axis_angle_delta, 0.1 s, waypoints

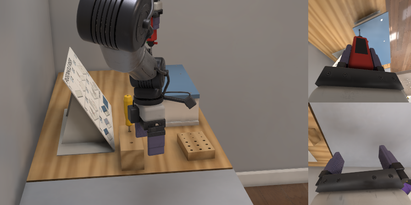R -22 -288 997, 0 0 -100, 72 -69 0, 94. L -471 545 1087, 2 -1 -100, 100 0 2, 42. Base. Camera 467 -1162 1477, -45 82 -36, 88 47 -1

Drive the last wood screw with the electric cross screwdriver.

right position: 0.1 -0.2 0.0; rotation: -0.57 -0.56 0.60 0.1
left position: 0.3 -0.1 -1.4; rotation: 0.62 0.77 -0.13 1.4; gripper: 3.2
base: 0.0 0.0 0.0
